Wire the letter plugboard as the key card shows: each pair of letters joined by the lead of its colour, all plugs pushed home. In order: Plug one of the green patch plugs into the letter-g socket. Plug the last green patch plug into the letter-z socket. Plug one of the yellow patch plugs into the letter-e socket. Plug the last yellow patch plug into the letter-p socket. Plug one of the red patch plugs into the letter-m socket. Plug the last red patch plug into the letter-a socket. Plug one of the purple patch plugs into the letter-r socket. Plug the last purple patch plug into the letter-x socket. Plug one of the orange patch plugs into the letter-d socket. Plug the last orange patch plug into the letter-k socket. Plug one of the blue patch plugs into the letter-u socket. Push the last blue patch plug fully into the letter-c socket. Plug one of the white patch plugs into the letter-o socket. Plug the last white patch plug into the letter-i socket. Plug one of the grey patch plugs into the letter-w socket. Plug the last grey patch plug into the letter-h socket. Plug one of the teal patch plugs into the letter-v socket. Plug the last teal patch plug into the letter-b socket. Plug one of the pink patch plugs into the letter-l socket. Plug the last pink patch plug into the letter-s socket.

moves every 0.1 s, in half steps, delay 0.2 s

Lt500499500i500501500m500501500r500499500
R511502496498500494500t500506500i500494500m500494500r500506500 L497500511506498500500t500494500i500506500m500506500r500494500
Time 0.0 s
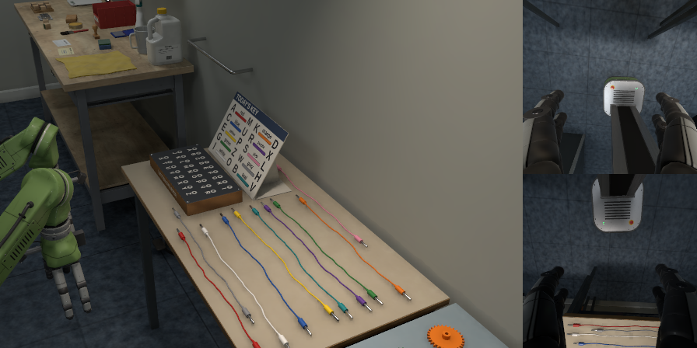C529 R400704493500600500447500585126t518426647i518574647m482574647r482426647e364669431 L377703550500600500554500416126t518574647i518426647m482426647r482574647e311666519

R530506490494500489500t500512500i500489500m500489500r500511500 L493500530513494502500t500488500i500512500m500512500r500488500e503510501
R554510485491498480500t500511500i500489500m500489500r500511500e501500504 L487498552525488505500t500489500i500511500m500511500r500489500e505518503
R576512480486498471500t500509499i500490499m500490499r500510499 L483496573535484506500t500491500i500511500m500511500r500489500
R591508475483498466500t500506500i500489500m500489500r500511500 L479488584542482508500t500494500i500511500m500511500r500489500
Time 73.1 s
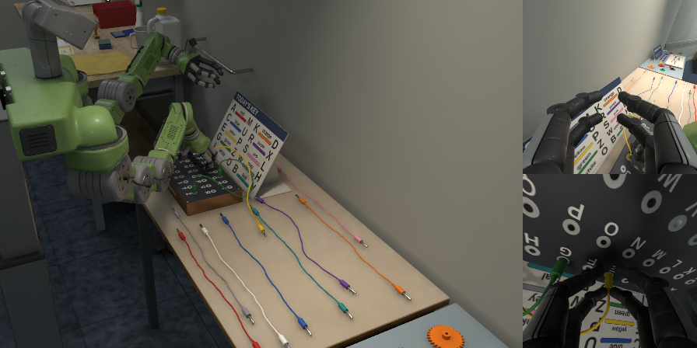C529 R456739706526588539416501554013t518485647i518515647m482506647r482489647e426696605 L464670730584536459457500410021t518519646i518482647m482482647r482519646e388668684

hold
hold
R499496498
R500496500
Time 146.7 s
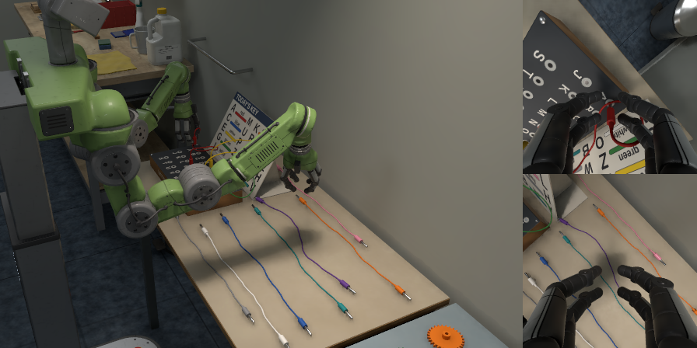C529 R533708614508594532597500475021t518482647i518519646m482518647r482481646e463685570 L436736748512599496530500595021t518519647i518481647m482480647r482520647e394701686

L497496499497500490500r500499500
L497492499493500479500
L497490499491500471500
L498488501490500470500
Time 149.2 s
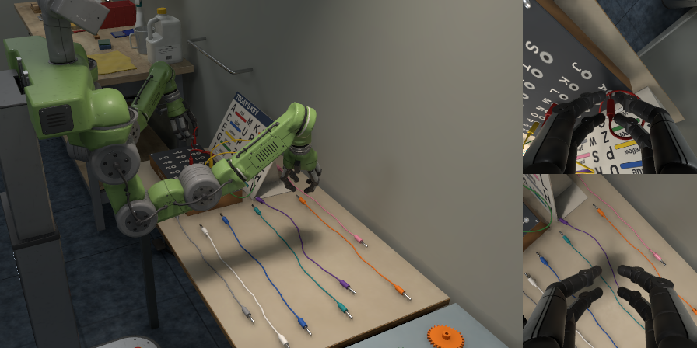C529 R533708614508594532597500475021t518482647i518519646m482518647r482481646e463685570 L436733747535593488530500595008t518512647i518488647m482487647r482513647e388701687

Lt500495500i500506499m500505500r500495500
Lt500495500i500506500m500500499r500500499
Lt500495499i500506499m500500499r500500499
Lt500494499i500507499
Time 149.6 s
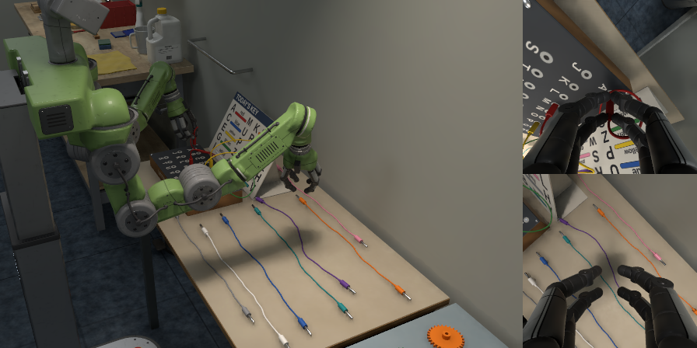C529 R533708614508594532597500475021t518482647i518519646m482518647r482481646e463685570 L436733747535593489530500595000t518507647i518493648m482490647r482510647e388701687

Lt500496498i500506497m500504499r500496499
Lt500492496i500513494m500511496r500489496
Lt500486493i500521489m500518492r500481492
Lt500505499i500496500
Lt500505499i500496500r500483492
Lt500506499m500512495r500490496
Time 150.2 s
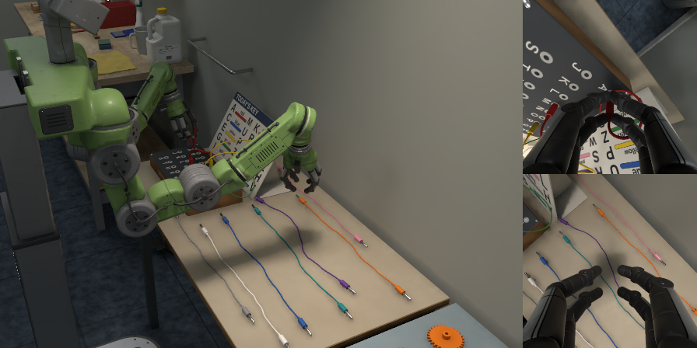C529 R533708614508594532597500475021t518482647i518519646m482518647r482481646e463685570 L436733747535593489530500595000t518507647i518494648m482491646r482509646e388701687

Lt500506501i500496500
Lt500504501i500496500
hold
hold
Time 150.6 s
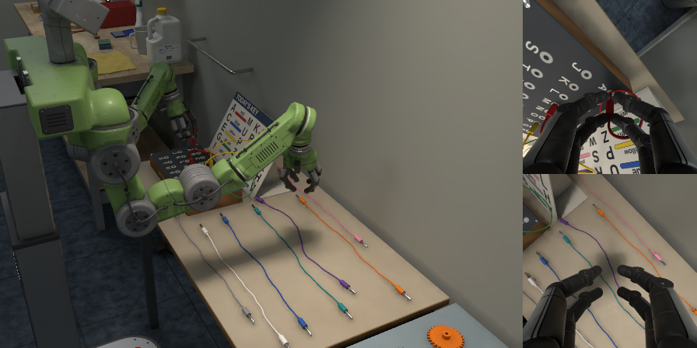C529 R533708614508594532597500475021t518482647i518519646m482518647r482481646e463685570 L436733747535593489530500595009t518514647i518489648m482491646r482509646e388701687

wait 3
L499494498
L499490498
L499484498
L499480496
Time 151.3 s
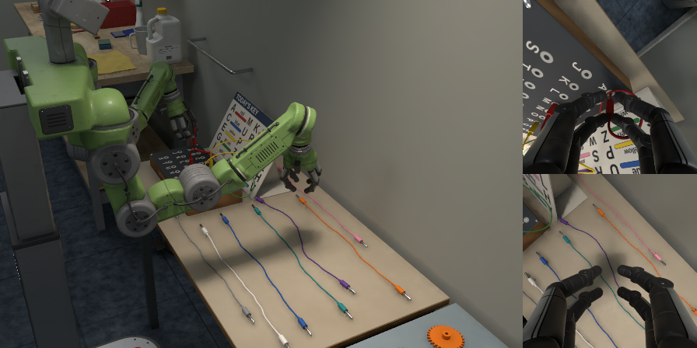C529 R533708614508594532597500475021t518482647i518519646m482518647r482481646e463685570 L436732747535593489530500595011t518514647i518488648m482491646r482509647e388700687

L499472496
L497464499
L497460499
L499462498
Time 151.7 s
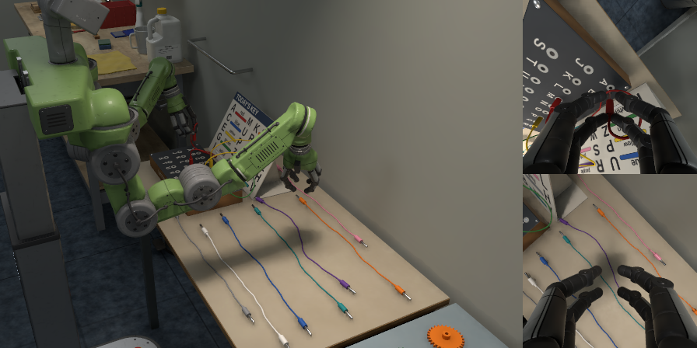C529 R533708614508594532597500475021t518482647i518519646m482518647r482481646e463685570 L436727747535593489530500595011t518514647i518488648m482491646r482509647e388697687

L499474496
L499484496
hold
L499496498
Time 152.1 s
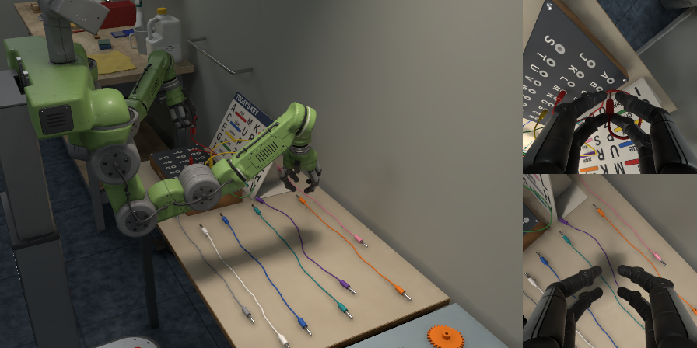C529 R533708614508594532597500475021t518482647i518519646m482518647r482481646e463685570 L436721747535593489530500595011t518514647i518488648m482491646r482509647e388692688

hold
hold
L499488498
L499478498
L499468498
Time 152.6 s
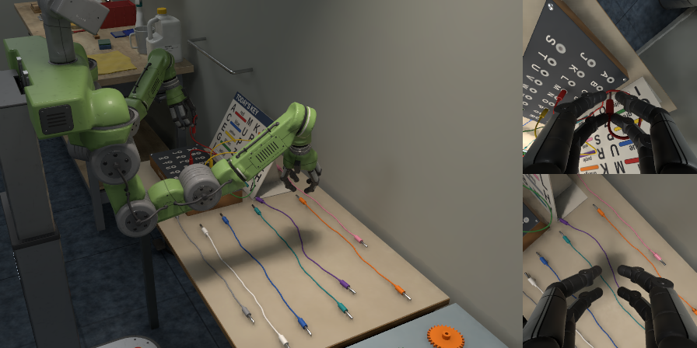C529 R533708614508594532597500475021t518482647i518519646m482518647r482481646e463685570 L436720747535593488530500595011t518514647i518488648m482491646r482509647e388691688

L497464497
L497464497
L499470496
L499482498
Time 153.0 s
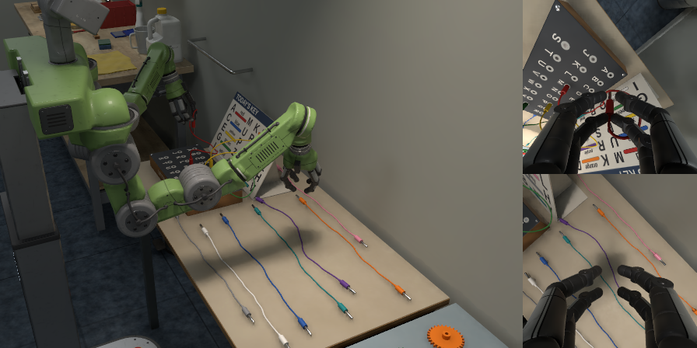C529 R533708614508594532597500475021t518482647i518519646m482518647r482481646e463685570 L436714747536593489530500595011t518514647i518488648m482491646r482509647e388686688

Le498482494
Le499488496
hold
hold
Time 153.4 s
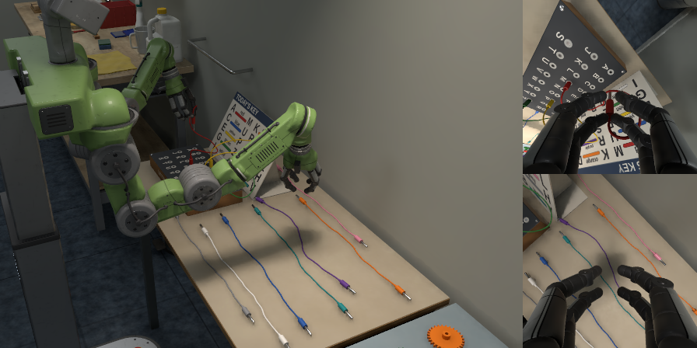C529 R533708614508594532597500475021t518482647i518519646m482518647r482481646e463685570 L436712747535593488530500595011t518514647i518488648m482491646r482509647e388683688

L497490497497500490500
L497480497496500480500
L496470499493500471500
L496464499488500464500
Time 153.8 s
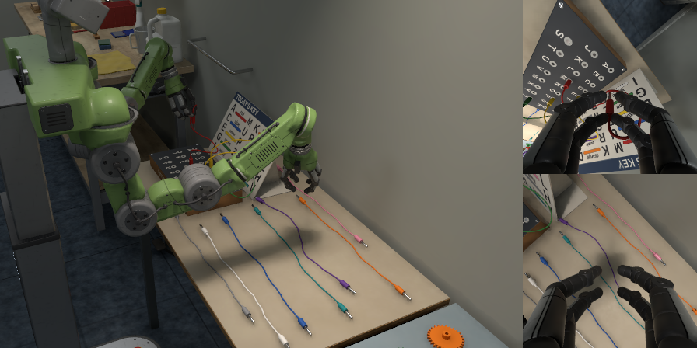C529 R533708614508594532597500475021t518482647i518519646m482518647r482481646e463685570 L436710747542590487530500595011t518514647i518488648m482491646r482509647e387683688

L496462499488500464500
L497466497490500468500
L499474496492500475500
L499482498495500483500
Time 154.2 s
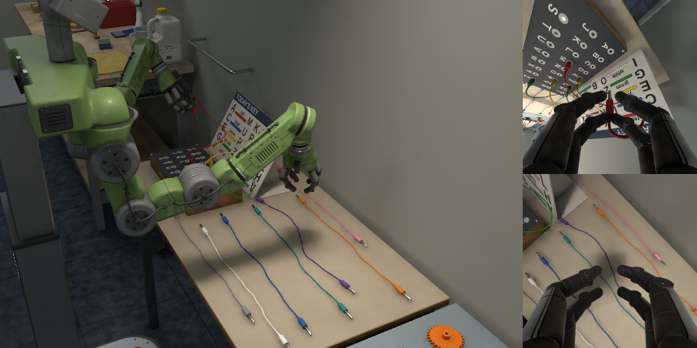C529 R532708614508594532597500475021t518482647i518519646m482518647r482481646e463685570 L436702747563575480530500595011t518514647i518488648m482491646r482509647e381682689

L499490498497500490500
hold
hold
hold
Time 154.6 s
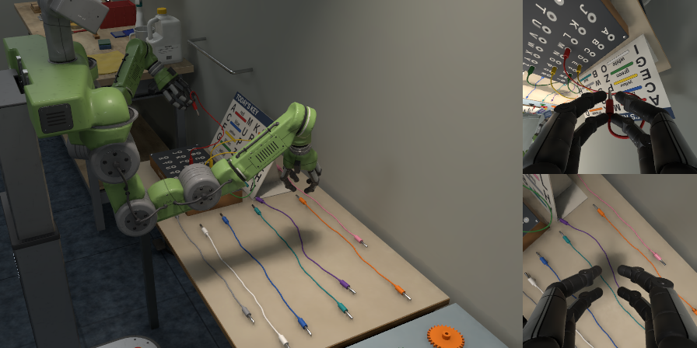C529 R533708614508594532597500475021t518482647i518519646m482518647r482481646e463685570 L437700747569570478530500595011t518514647i518488648m482491646r482509647e380682689

hold
hold
L499498496
hold
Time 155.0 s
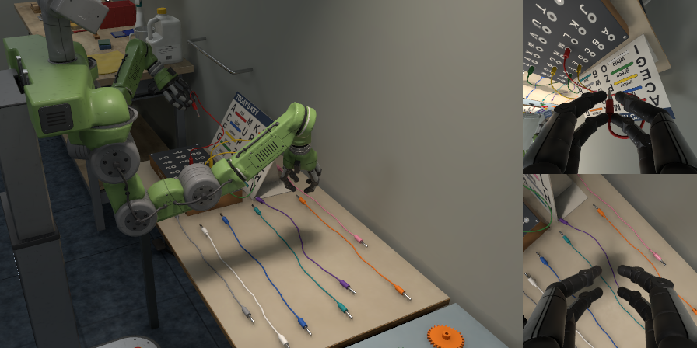C529 R533708614508594532597500475021t518482647i518519646m482518647r482481646e463685570 L437700747569570478530500595011t518514647i518488648m482491646r482509647e380682689

hold
L499498496
L499502496
L496512495502500508500
L491528492505500517500
L491544492509500529500
L496556495511500534500
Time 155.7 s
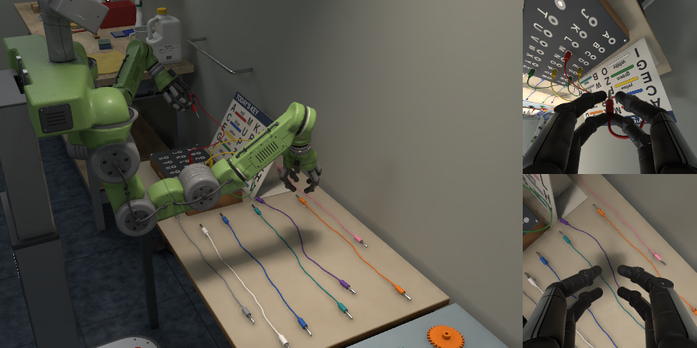C529 R533708614508594532597500475021t518482647i518519646m482518647r482481646e463685570 L436703747564574480530500595011t518514647i518488648m482491646r482509647e380683688

L504558499511502534500
L509554501510500532500
L511540503510500524500
L511524501507500515500
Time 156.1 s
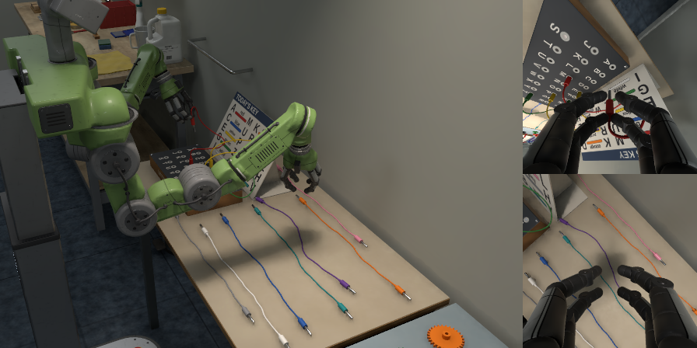C529 R533708614508594532597500475021t518482647i518519646m482518647r482481646e463685570 L436716747544589486531500595011t518514647i518488648m482491646r482509647e385687687

L504510499502500508500
L499502498501500504500
hold
hold
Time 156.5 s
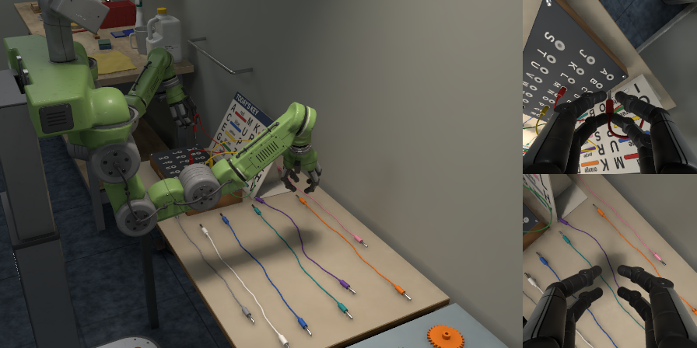C529 R533708614508594532597500475021t518482647i518519646m482518647r482481646e463685570 L437720748537592488531500595011t518514647i518488648m482491646r482509647e388689687

hold
L497512497502500499500
L494528495503500497500
L492532496503500497500
L493530498504498499500
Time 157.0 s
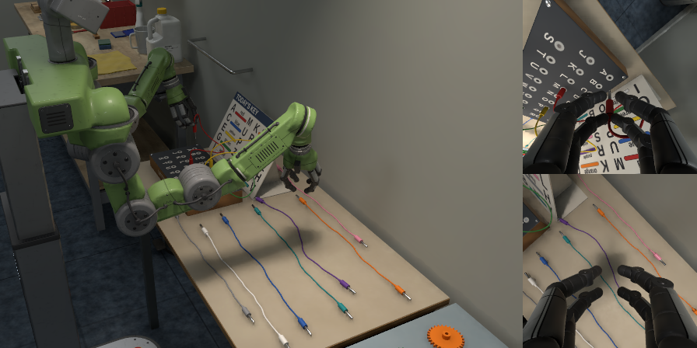C529 R533708614508594532597500475021t518482647i518519646m482518647r482481646e463685570 L437722747537592489531499595011t518514647i518488648m482491646r482509647e387692686

L496526499
L497522499
L499516498
L499514496
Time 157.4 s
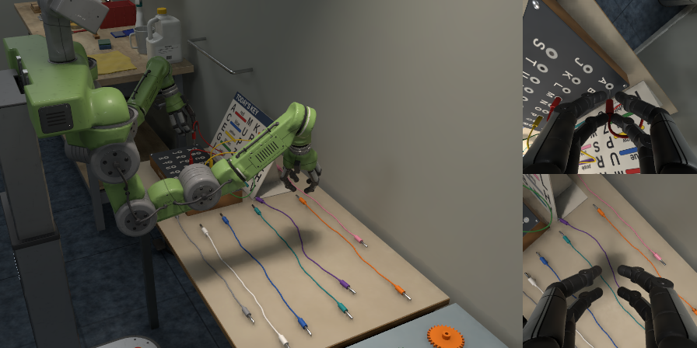C529 R533708614508594532597500475021t518482647i518519646m482518647r482481646e463685570 L436729748538592491530497595011t518514647i518488648m482491646r482509647e387697685

L499512496
L499510498
hold
hold
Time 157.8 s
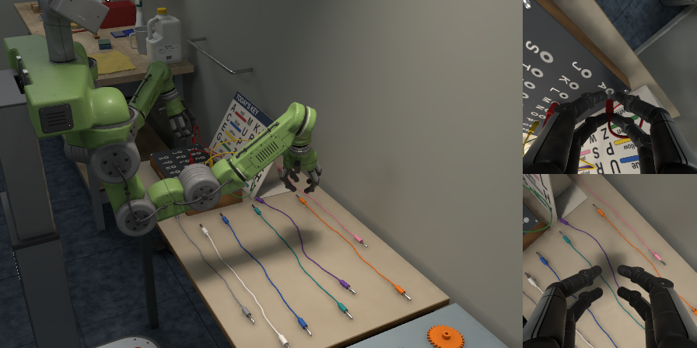C529 R533708614508594532597500475021t518482647i518519646m482518647r482481646e463685570 L436732747538592491530497595011t518514647i518488648m482491646r482509647e386698684

hold
hold
L499512496
L499524498
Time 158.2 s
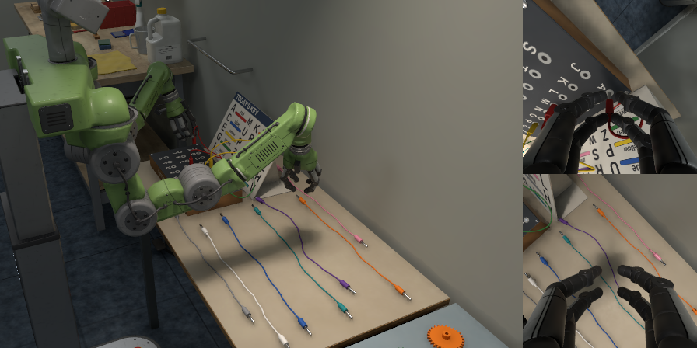C529 R533708614508594532597500475021t518482647i518519646m482518647r482481646e463685570 L436733748538592491530497595011t518514647i518488648m482491646r482509647e386699684

L499528498
L499530498
L501532496i500497499
L501532496
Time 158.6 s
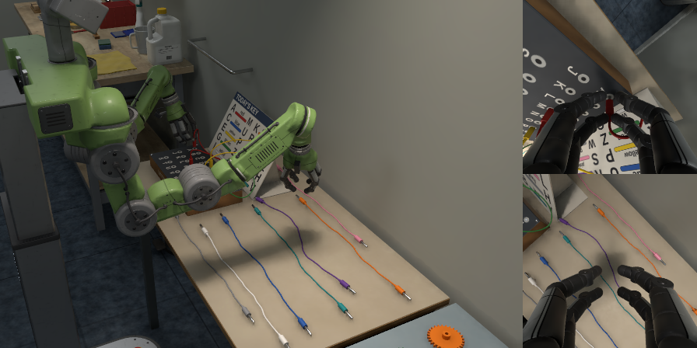C529 R532708613508594532597500475021t518482647i518519646m482518647r482481646e463685570 L436737748539592491530496595011t518514647i518488648m482492646r482509646e386701684

L501524497i500498499
L501518497m500511496
Lm500507498r500493498
L501516497
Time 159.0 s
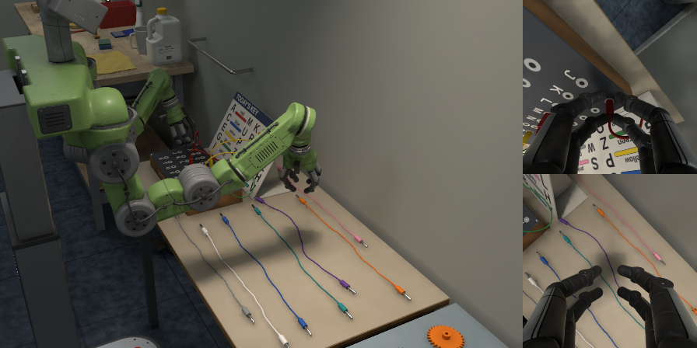C529 R532707613508594532597500475021t518482647i518519646m482518647r482481646e463685571 L436739747539592491530496595013t518514647i518485647m482492646r482509646e386702684

L499506498
L497494497
L497494497
hold
hold
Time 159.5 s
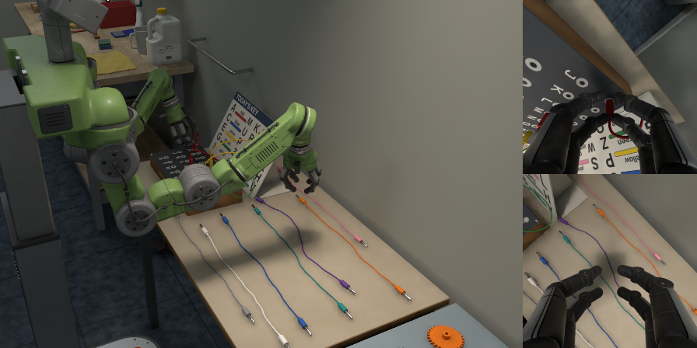C529 R533708614508594532597500475021t518482647i518519646m482518647r482481646e463685570 L436738748538592491530497595013t518514647i518485646m482491646r482510647e386702684

hold
L499496498
hold
L499494498t500503499i500497500m500490500r500509499
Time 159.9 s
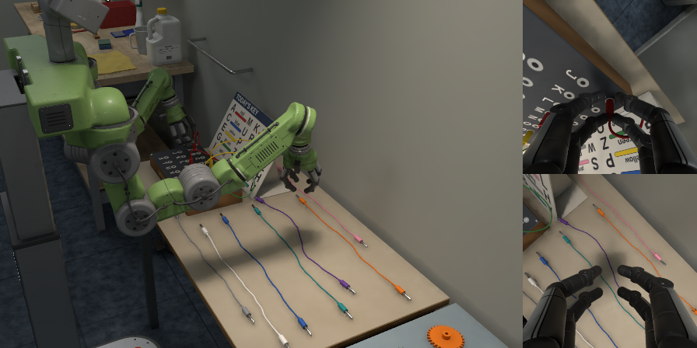C529 R533708614508594532597500475021t518482647i518519646m482518647r482481646e463685570 L436738748538592491530497595013t518514647i518485646m482491646r482510647e386702684

L497492499t500504500i500496500m500487500r500511499
L496484499499500498500m500486500r500512499
L494472500m500495500r500505500
L491454505499496498500m500501500r500500501
L490434514499490496500
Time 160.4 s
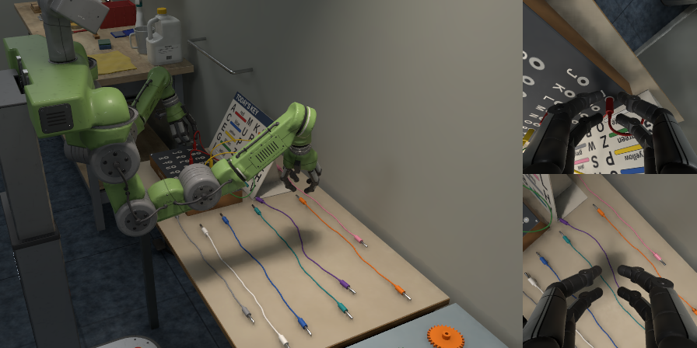C529 R533708614508594532597500475021t518482647i518519646m482518647r482481646e463685570 L435736748539592490530497595020t518518647i518482646m482479646r482520646e386700684

L491420526496482493500
L496414539494474489500r500499500
L505414536495470483500
L514414519494470475500
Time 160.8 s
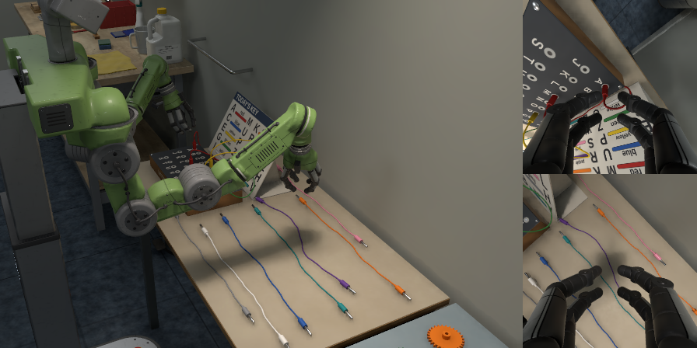C529 R533708614508594532597500475021t518482647i518519646m482518647r482481646e463685570 L434722752543590493520498598021t518518647i518481646m482481646r482519647e385690689

L515426489496478474500
L510444459500492479500
L507462449500500485500
L503480457
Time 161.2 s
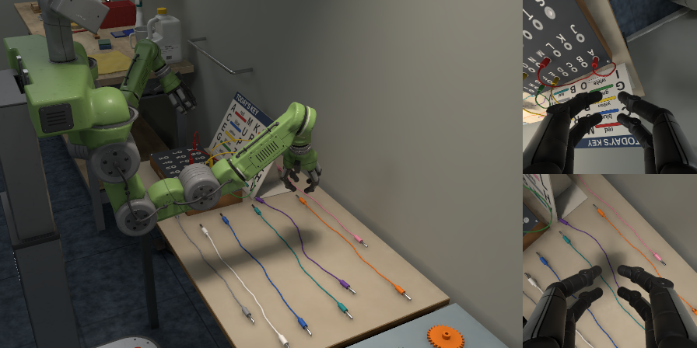C529 R533708614508594532597500475021t518482647i518519646m482518647r482481646e463685570 L438704753559580499502500600021t518518647i518481646m482481646r482519647e382687686

L500492473499504498500
L500498487
hold
hold
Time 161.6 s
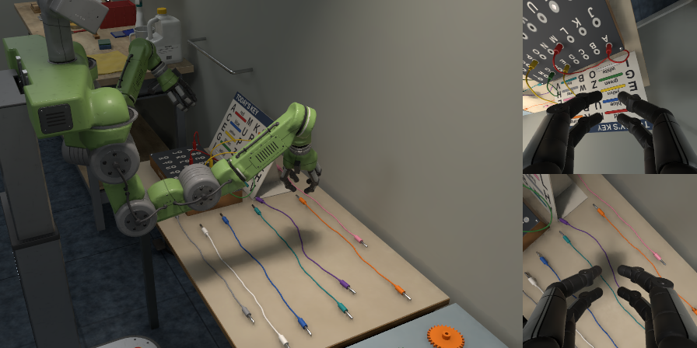C529 R533708614508594532597500475021t518482647i518519646m482518647r482481646e463685570 L438701747562579498503500600021t518518647i518481646m482481646r482519647e381688682

hold
B502496500
B509486499
B516473498
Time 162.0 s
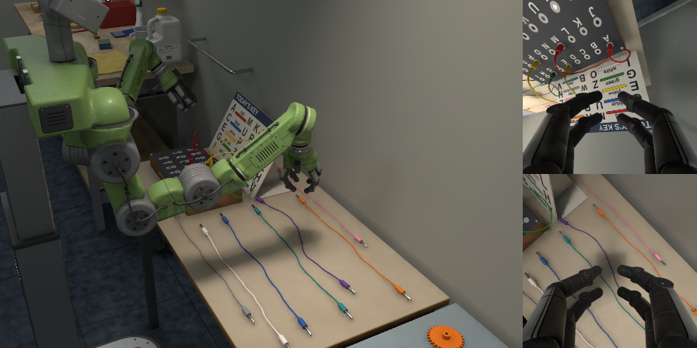C529 R533708614508594532597500475021t518482647i518519646m482518647r482481646e464685570 L438701747562579498503500600021t518518647i518481646m482481646r482519647e382687682

B520465498
B520465498
B516473498
B507488499
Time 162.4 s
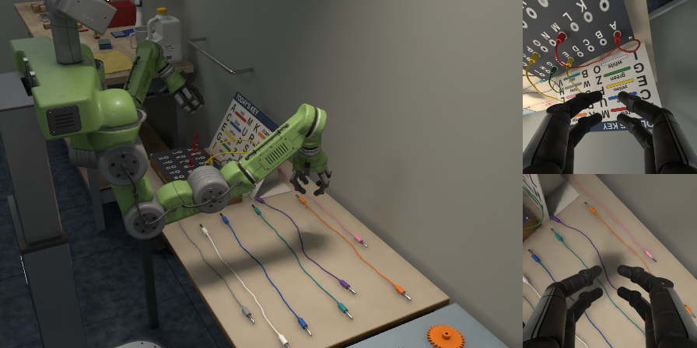C529 R544708606509594532597500475021t518482647i518519646m482518647r482481646e477685561 L451701739562579497504500600021t518518647i518481646m482481646r482519647e396687674

hold
hold
hold
hold
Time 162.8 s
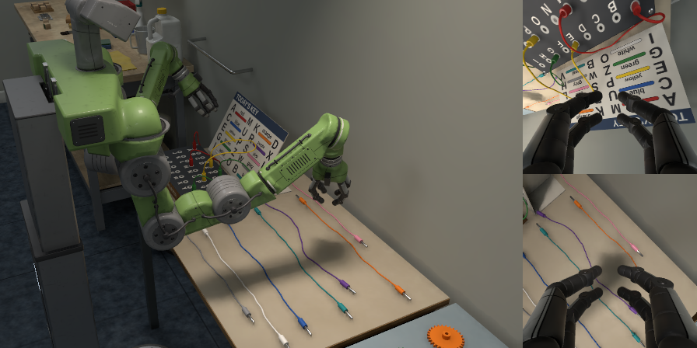C529 R548707603509594532597499475021t518482647i518519646m482518647r482481646e479685559 L455701736562578497504500600021t518518647i518481646m482481646r482519647e398687672

hold
hold
hold
hold
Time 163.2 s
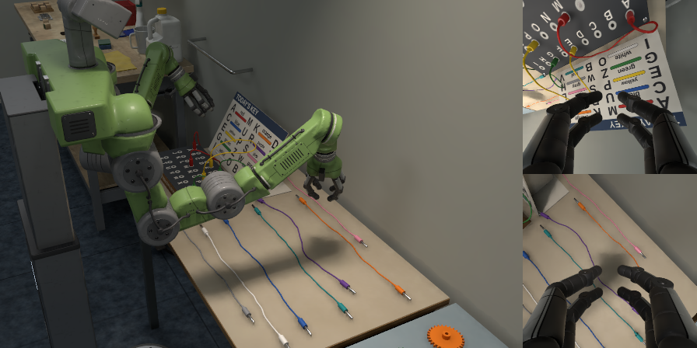C529 R549708602508594532597500474021t518482647i518519646m482518647r482481646e479685559 L456701736562579497504500600021t518518647i518481646m482481646r482519647e398687672

hold
R504504480 L514496485499492504500
R515512455500502500500 L535494466500484513500
R524512429500504500500 L556494444500476519500
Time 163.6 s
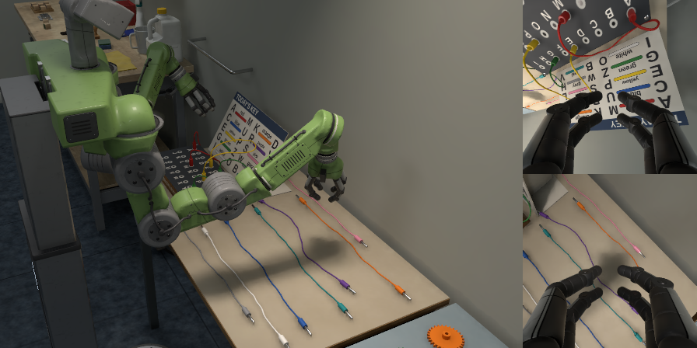C529 R549707602509594532597500475021t518482647i518519646m482518647r482481646e479685559 L455701736562579498503500600021t518518647i518481646m482481646r482519647e399688671

R529506413500506500500 L567492433498468521500
R531506400502506499500 L573494424497462522500
R529510394506504498500 L576496421495458523500
R529518392511504496500 L577500419493458523500
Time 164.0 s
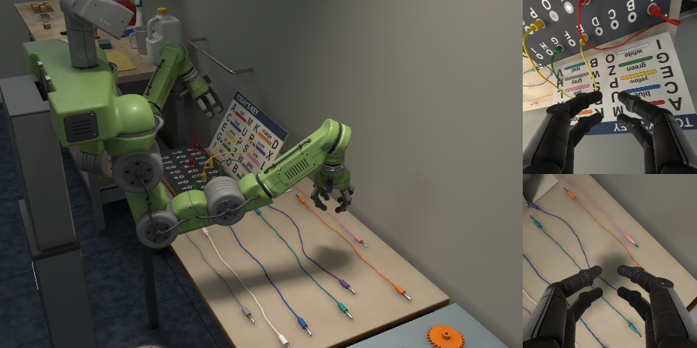C529 R554710587510594532596500471021t518482647i518519646m482518647r482481646e481685551 L468700725549587508483500598021t518518647i518481646m482481646r482519647e406687662

R528524397515504495500 L576502417490458522500
R523526409515502495500e505510469 L576504415488458523500e573494485
R519522422513502494500e504516459 L574504416488458521500
R513512441509502495500e509518468 L571506419487458519500e539478490
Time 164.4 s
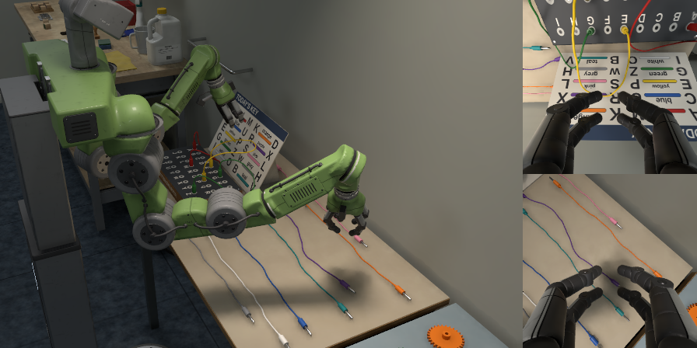C529 R561714564513591540595500469021t518482647i518519646m482518647r482481646e482688540 L484701707529594516452500588021t518518647i518481646m482481646r482519647e419685656

R507502462505500496500 L568508416485458517500
R500498481 L567510414480458517500
L564510412480460515500
L561512414479462513500e561458487
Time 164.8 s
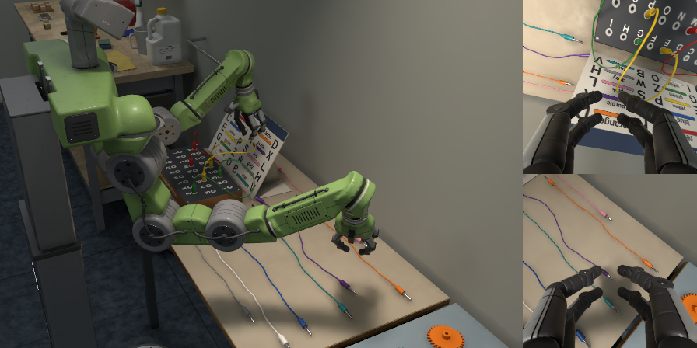C529 R564717553515588546595500469021t518482647i518519646m482518647r482481646e483690535 L500703688510599512428499569021t518518647i518481646m482481646r482519647e432674651

Re503500501 L561512414478462511500e562472491
Re503502501 L558514412478462509500e560480491
L558516410475462508500e560492489
L554516412475464506500e552500492
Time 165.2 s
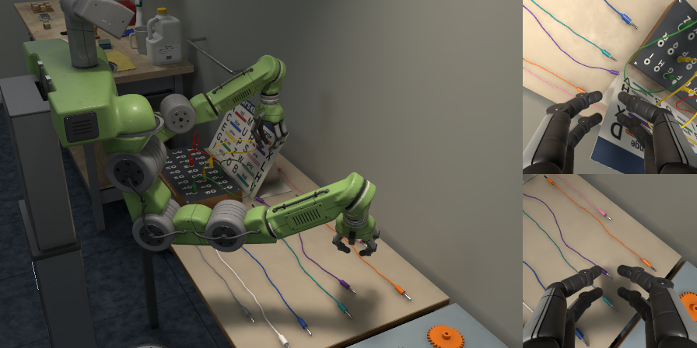C529 R564717553516588545595499469021t518482647i518519646m482518647r482481646e483690535 L513706669498600498411499546021t518518647i518481646m482481646r482519647e445666648

L553516410474466504500e544504492
Re504498501 L551518410471466503500e539510490
L547520410471466501500
L547520410470466499500
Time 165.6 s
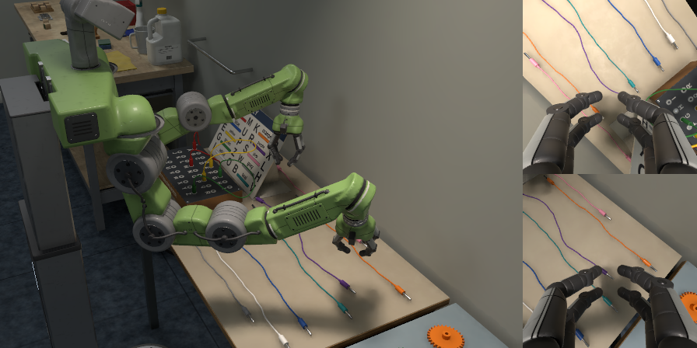C529 R564717553516588545595499469021t518482647i518519646m482518647r482481646e483691535 L525710648494598480402498521021t518518647i518481646m482481646r482519647e456666645

L544522408470466497500
L542524407469468495500
L542526407468468493500
L540528408468468493500
